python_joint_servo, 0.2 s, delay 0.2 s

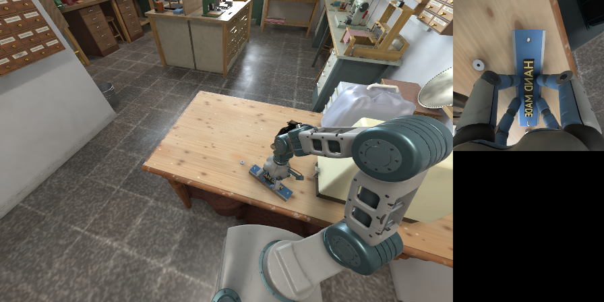R joints 62 -95 18 125 0 38 -68, 405 26 45, 0 0 -100, -18 98 0, 51, tips 0 -35 158, 35 0 158, 0 35 158, -35 0 158. Torso joints 540. Camera 14 175 725, 60 10 -79, 17 -99 0
arm.servo_j([1.081, -1.653, 0.308, 2.176, -0.003, 0.657, -1.179])
arm.gripper.move(0.051)
arm.move_thumb(0.000, -0.035, 0.158)
arm.move_index(0.035, 0.000, 0.158)
arm.move_middle(0.000, 0.035, 0.158)
arm.move_ring(-0.035, 0.000, 0.158)
torso.move(0.540)

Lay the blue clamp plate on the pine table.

arm.servo_j([1.078, -1.651, 0.254, 2.171, -0.002, 0.714, -1.178])
arm.gripper.move(0.036)
arm.move_thumb(0.000, -0.021, 0.152)
arm.move_index(0.014, 0.000, 0.150)
arm.move_middle(0.000, 0.015, 0.150)
arm.move_ring(-0.015, 0.000, 0.150)
